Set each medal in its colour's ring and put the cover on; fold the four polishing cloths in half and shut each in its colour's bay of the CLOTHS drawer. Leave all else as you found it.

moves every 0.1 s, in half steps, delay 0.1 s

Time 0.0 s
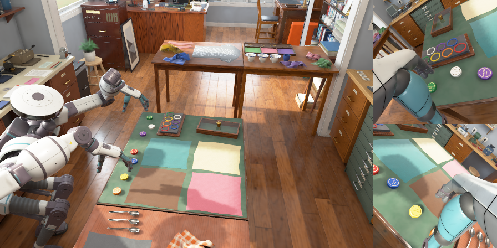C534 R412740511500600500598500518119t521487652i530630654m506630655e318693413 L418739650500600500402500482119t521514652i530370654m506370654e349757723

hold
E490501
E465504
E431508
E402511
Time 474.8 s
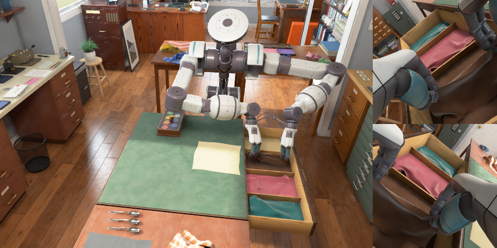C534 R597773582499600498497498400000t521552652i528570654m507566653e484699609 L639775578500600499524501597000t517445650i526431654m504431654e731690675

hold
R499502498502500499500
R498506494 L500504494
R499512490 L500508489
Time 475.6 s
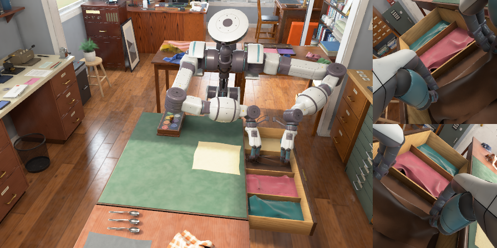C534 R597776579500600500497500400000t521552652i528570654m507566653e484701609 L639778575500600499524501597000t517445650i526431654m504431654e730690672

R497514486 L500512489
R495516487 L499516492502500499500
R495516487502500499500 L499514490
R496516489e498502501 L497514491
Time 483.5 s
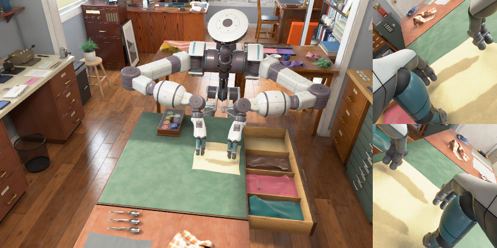C534 R519755572500600500497500400072t521512653i530604655m506604655e417686651 L562755564500600499524501597072t521488653i530396654m506396655e683695610

R504510501i500501500 L504510501m500499500
R507520502 L507520502i500499500
R508522504 L507522502
R505516502 L504516501
L503508501
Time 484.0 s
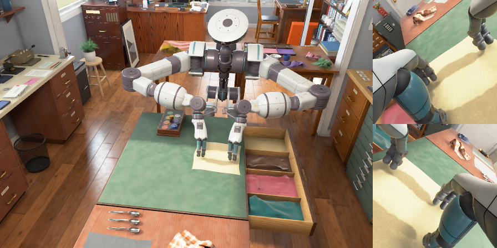C534 R520758572500600500497500400073t521511653i530605655m506604655e417688650 L563758564500600499524501597073t521488653i530395654m506396655e684697611

R502502499 L501504502
hold
R500500500
hold
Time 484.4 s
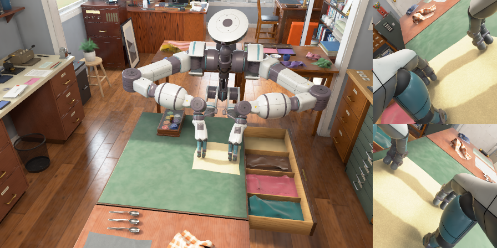C534 R521759572500600500497500400073t521511653i530605655m506604655e418689650 L563759564500600499524501597073t521489653i530395654m506396655e684698611

R500506500 L500504500
R503510501 L500508500
R503512501 L500510500
R500508500 L500510500
R498506501502500499500 L500508500
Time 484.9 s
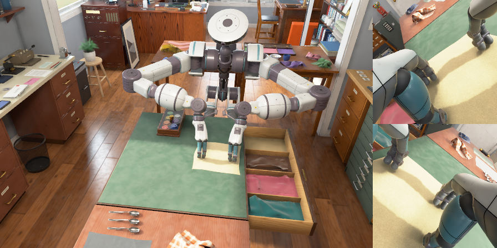C534 R521761572499600500497500400073t521511653i530605655m506604655e418690650 L563760564500600499524501597073t521489653i530395654m506396655e684699611

R498508501m500501500
L500504500
Rm500501500
Lt501501500
hold
R499508498t500502500i500499500m500499501 L499504498t501498500i500502500m500502499
Rt500505500i500497500m500499500 L501506496t501495500i500504500
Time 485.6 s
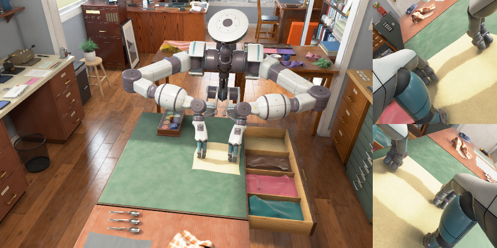C534 R521761572500600500497500400073t521511653i530605655m506604654e418690650 L563761564500600499524501597073t521488653i530395654m506395655e684699611

R499506498t501519498i499489499m500494499 L500508494t501484499i500511500m500505499
R499506496t502533495i499480497m500489498e503494497 L499508492t502470496i499518498m500509499
R499506492t503540492i499474496m500485498 L499508492t503459492i499526496m500513498
R499504492t503531492i500477496m500485498 L499508492500500500500t503464491i499524495m500515498
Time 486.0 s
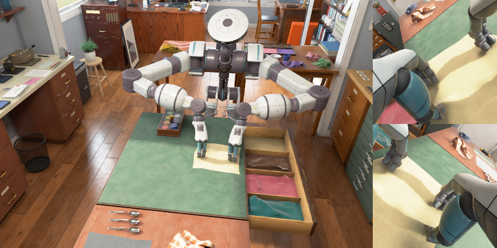C534 R521761572500600500497500400040t522533651i529591653m506596653e418689649 L563761563500600499524500597045t522471652i530408653m506403653e684699611

R500502494t501514497m500488499 Lt501482495i500516497m500512498
R501502496t499500501i500494500m500492500 L499502498t500499501i500507500m500509500
Rt499493504i500501502m500496501 L499502496t499507504i500500502
R501502497t498489504i500505502m500501501 L500502494t499511504i500495502m500500501
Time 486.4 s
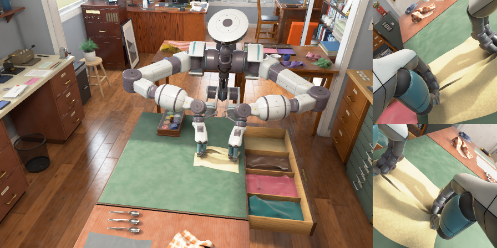C534 R521761570500600500497500400006t524552647i529574651m506582652e419689649 L563762562500600499524501597005t524447647i529426651m506417652e683699611

R500502494t498485505i500508503m500502502 L500502494t498515505i500491503m500498502e499492498
R499500492t498482504i501512503m500506502 L500502494t498519504i501486503m500494502
R499502492t499484503i501512503m500506502 L499504492t498517504i501486503m500495502
R498504494t500486502i501511502m500504501 Lt499516503i501488503m500495502
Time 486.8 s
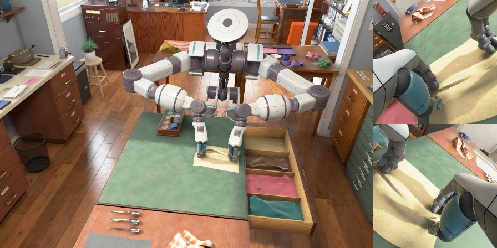C534 R521761569500600500497500400027t521536652i530581654m506585654e419689648 L563761561500600499524501597024t522462651i530419653m506415654e683698611

Rt500489501i500510501 Lt499515502i500491502m500498501
Rt500491501i500509501 Lt499514501i500492501
Ri500507501 Lt499512501
hold
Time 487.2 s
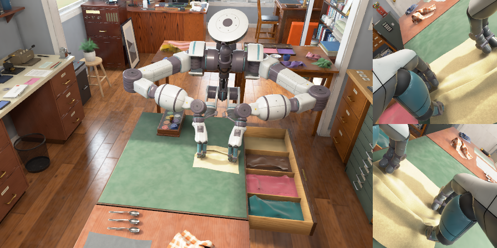C534 R521761569500600500497500400041t521526653i530588655m506588655e419689648 L563761561500600499524501597040t521472653i530412654m506412655e683698610

Li500495501
Rt500497500 Lt500504501i500498501m500501500
Rt500498500 Lt501494499i500504499m500503499
Rt500499500 Lt501486498i500508499m500505499
Rt500502500i499500500m500499500 Lt501484497i500510498m500505498
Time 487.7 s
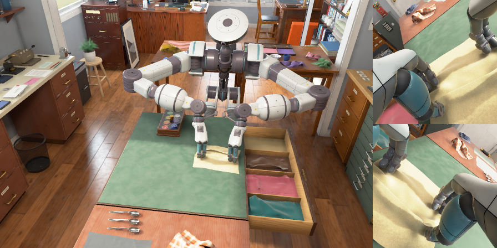C534 R521761569500600500497500400043t521525653i530589655m506588655e419689648 L563761560500600499524501597042t521474653i530410655m506413655e683698610

Rt500508499i500495499m500497499 Lm500503499
Rt501513498i500491498m500496499 Li500506499m500503500
Rt501514498m500496499 Lt500501501i500503500m500501501
Rt501510498i500493499m500497499 Lt500503501
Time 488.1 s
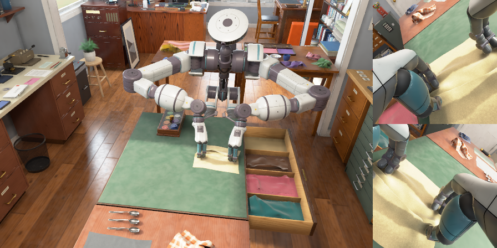C534 R521761569500600500497500400036t522529653i530586654m506585654e419689648 L563761560500600499524501597021t522459650i530417654m506418653e683698610

Rt500504499i500498500m500498500 Lt500504501
Rt500499500 Lt500503501i500502500m500501500
Rt499496501i500501501 Lt500503501
Lt500503501i500501500
Rt499497501
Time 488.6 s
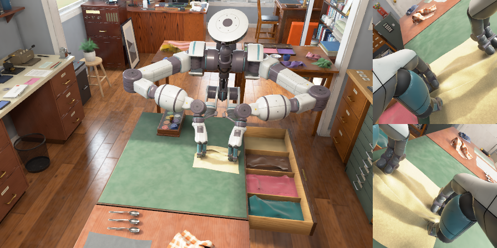C534 R520761569500600500497500400025t522536652i530580654m506582654e419689648 L563761560500600499524501597024t522462652i530416654m506419654e683698611

Lt499504501
Li500501500
Rt500498501 Lm500499500
R501504497i500502501 L502508499t499504501
R501504496m500500501 L501508496i500499500
R500504494t500502500i500499500 L500506494
R500506494t501510498i500495499m500497499 L500506494t500496500i500503500m500502500
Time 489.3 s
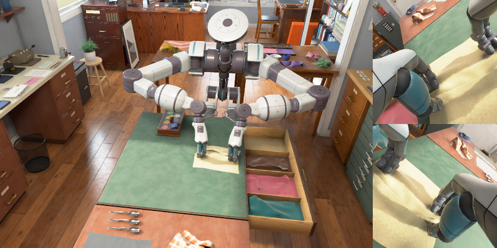C534 R521761569500600500497500400027t522534653i530580654m506582654e419689648 L563761560500600499524501597025t522463652i530417654m506418654e683698610

R499506492t502522494i500488496m500493497 L500506494t501484496i500510498m500505499
Rt503533489i500481494m500489496 L500508494t503471490i499519495m500510497
R499504492t503530488i499482493m501490496 L499506492t504465486i499521493m500512496
R500500494i499485495m501492498 L498504494t503477490i499517494m500510497
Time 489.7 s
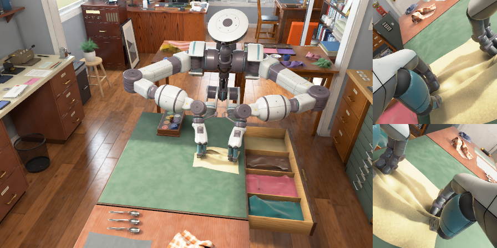C534 R520761568500600501497501400002t523551649i530571651m506576652e419689648 L562761559500600499524500597006t523450649i530425652m506423653e682698610

R501500496t503522490i499484494m500493498 L500502494i500515495
R501502496 Lt503481492i500516494m501505499
R499502496t503522491i500483494m500493498 L501502496i500517494
Ri500482494m501493498 L499502496t502480492i500518494m500505499
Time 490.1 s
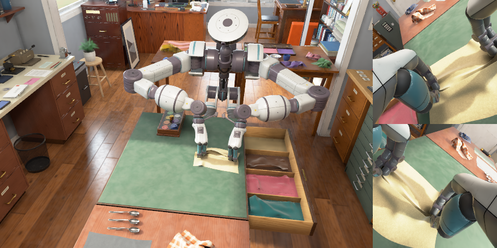C534 R521761567500600500497500400000t522552649i529571652m506572652e420689647 L562761558500600499524501597000t523445648i530428652m506432651e682698610

R499502498t503523490i500481493m501492498 L499502496
R501502496 L498502494t502481492i499517494
Rt502520492i501483494 Lt502483494i499515495
Lt502485494i499513495m501504499
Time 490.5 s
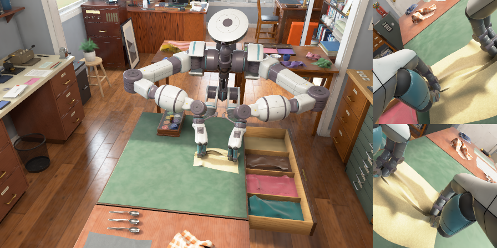C534 R521761566500600500497500400000t522552650i528571653m506571653e420689647 L562761558500600499524501597000t523445649i531429653m506433652e682698610

R499504498t503524490i501481492m500492497 L501502496t502484494i499514495
Rt502523490i500481492 Lt502486494i499513495m501505499
R499504498t502522491i499482493 Lt501487495i499512496m500504499
Rt502523490i498481492m501491496 Lt502486494i499513495
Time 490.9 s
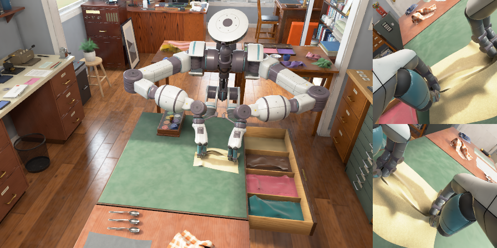C534 R521761566500600500497500400000t524552650i531570654m506571653e420689647 L562761557500600499524500597000t522445650i530429653m506433653e681698610

R499504498t502528487i498478490m501490495 L501502496t503475488i499520491m500508496
R499504496t503529486i499477490m501490495 Lt504473487i499522491m501509496
L501504496
Lt504473487
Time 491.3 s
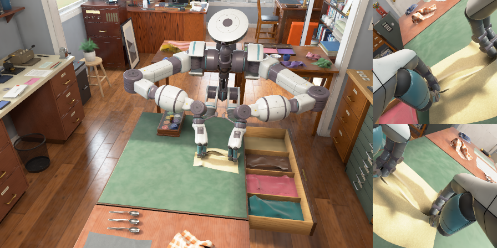C534 R520761565500600500497500400000t523552651i530571654m506570653e420689647 L562761557500600499524500597000t522445650i529429654m506434653e681698610

Lt504472486i500522490
Rm500489495 Lm500509496
Rt503529486i500476489 Li501523490
hold
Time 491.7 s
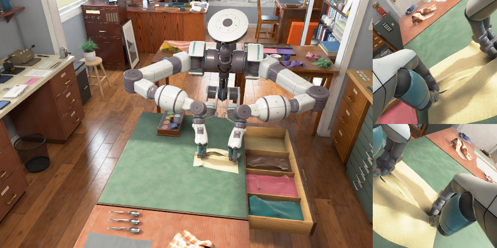C534 R521760565500600500497500400000t523552651i529571654m506570653e420689647 L562761557500600499524501597000t520445650i526429654m506434653e681698610

R500500500 L501500497
R500494500 L499494498
R500490500 L500490500t505471486
R499486498 L500486500
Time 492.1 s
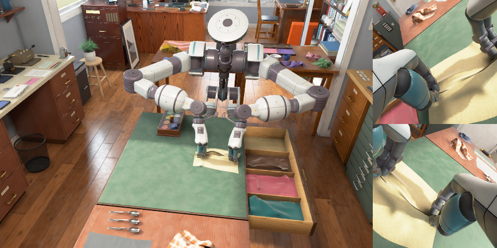C534 R521760565500600500497500400000t524553651i530570654m506567653e420689647 L562760557500600500524500597000t521446650i528430654m506435653e681698609

R498486501t502529486 L500484500m501509495
R498484501e500484500 L500482500i501523490
R498482501 L500484500
R500482500i499475489 L498484501m500510495
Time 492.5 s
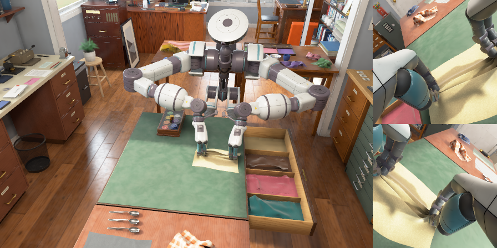C534 R520756565500600500497500400000t524553651i530571654m506566652e420687647 L562756557500600499524501597000t520446650i526430654m506434653e682697609

R500490500 L498490501
L500496500t506470485
Rm501493497
hold
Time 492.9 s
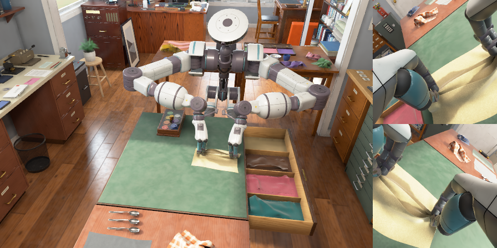C534 R520755565500600500497500400000t522553651i524571654m506565652e420686647 L562755557500600499524500597000t519446651i525430654m505435653e681696609

Li504524490
hold
hold
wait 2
R500490500 L500492500
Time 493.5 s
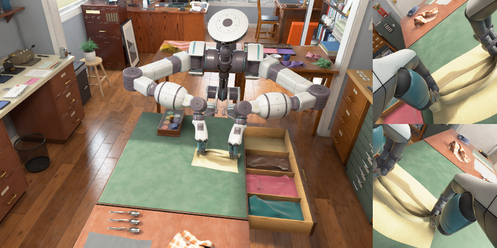C534 R520755565500600500497500400000t522553651i525571654m506566652e420686647 L562755557500600499524500597000t520446651i525430654m505435653e681696609

R500478500 L501480502e502484499
R502468499498500501500 L501470502e504476499
R502464499 L501464504
R500464500 L502464506500500500500
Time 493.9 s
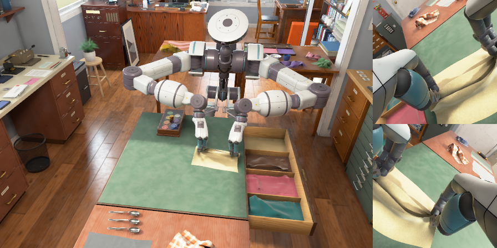C534 R521750565500600500497500400000t522553651i525571654m506566652e420684647 L562750557500600499524501597000t520446651i525430654m505435653e682693609

R500466500 L501462504
R499468503e499478503 L499464504498500501500
R498468501498500501500 L499464503
R498466501 L501464502
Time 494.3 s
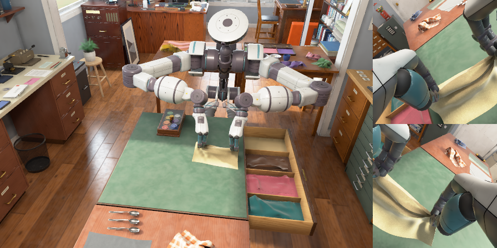C534 R521743565500600499497499400000t522553651i525571654m506566652e419681648 L562743558500600498524502597000t520446651i525430654m505435653e682690609

R501468502 L501466502
R501466502 L501466504
R501466502498500501500 L504468505
R501466502 L504466505497500499500
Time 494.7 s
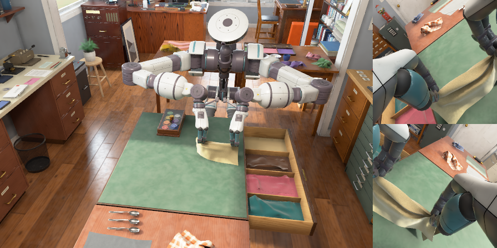C534 R521736565500600498497498400000t522553651i525571654m506566652e419677648 L562735559500600498524502597000t520446651i525430654m505435653e682687609

R503464501e502476499 L502466506e500478500
R502462499 L500466506e497476499
R499462498 L500464506e497480499
R497464499498500501500 L499464504e497484499
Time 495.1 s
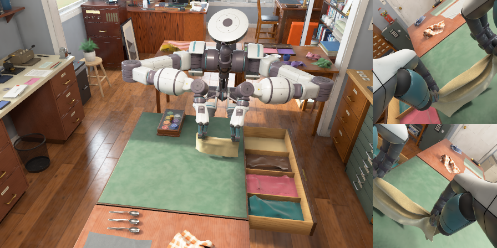C534 R521728566499600498497498400000t522553651i525571654m506566652e419673648 L562728560500600497524503597000t520446651i525430654m505435653e683683609

R498466501 L499466503498500501500e500484500
R501474502 L501472502e498484501
R500482500 L501482502
R499488498 L500488500
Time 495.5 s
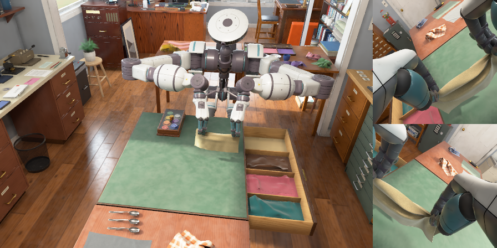C534 R521722566499600497497497400000t522553651i525571654m506566652e419670649 L562722560500600496524504597000t520446651i525430654m505435653e683680609

hold
hold
hold
hold
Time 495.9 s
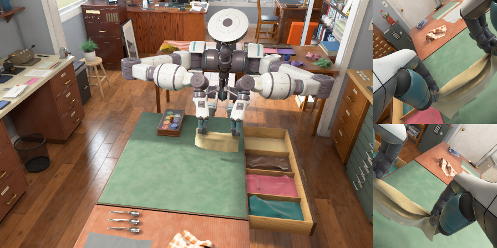C534 R521721565499600497497497400000t522553651i525571654m506566652e419670649 L562721560500600496524504597000t520446651i525430654m505435653e683679609

hold
hold
hold
hold
